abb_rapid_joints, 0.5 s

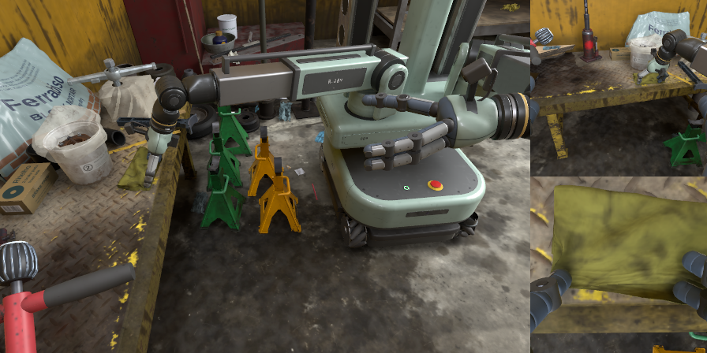R joints 70 97 171 -8 -72 109, 252 -829 467, 2 -44 -90, -100 -3 -1, 85, tips 0 -48 147, 12 58 146, -12 51 141. L joints -29 106 244 76 -81 19, 540 -369 760, -27 -95 -18, -96 28 0, 126, tips 0 75 145, 12 -74 147, -12 -74 147. Torso joints 106. Camera 916 -546 1024, -73 3 -68, 8 100 -4
T_ROB_R: MoveAbsJ [70.2,96.9,170.5,-8.1,-72.1,109.2], vmax, fine, tool0;
T_ROB_R: g_MoveTo 85.2;
T_ROB_R: Set_thumb [0.0,-47.6,146.8];
T_ROB_R: Set_index [11.5,58.0,146.4];
T_ROB_R: Set_middle [-11.5,51.3,140.6];
T_ROB_L: MoveAbsJ [-29.0,106.4,243.6,76.5,-80.8,18.6], vmax, fine, tool0;
T_ROB_L: g_MoveTo 126.1;
T_ROB_L: Set_thumb [0.0,75.1,145.5];
T_ROB_L: Set_index [11.5,-74.1,146.5];
T_ROB_L: Set_middle [-11.5,-74.1,146.5];
Set_torso [106.0];

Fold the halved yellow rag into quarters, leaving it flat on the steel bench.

T_ROB_R: MoveAbsJ [70.0,97.7,173.1,-8.8,-73.2,109.3], vmax, fine, tool0;
T_ROB_R: g_MoveTo 82.0;
T_ROB_R: Set_thumb [0.0,-44.4,147.0];
T_ROB_R: Set_index [11.5,58.3,146.5];
T_ROB_R: Set_middle [-11.5,51.4,141.1];
